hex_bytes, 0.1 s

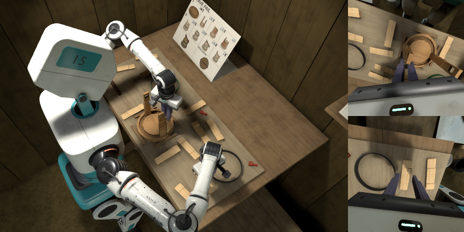R 141 1233 499, 0 100 0, -84 0 -54, 45. L -29 1141 759, 0 100 0, -86 0 51, 11. Base. Camera 1299, 0 83 56, 100 0 0

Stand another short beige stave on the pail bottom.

800800800800800800A52808804805800800800FF3800800800
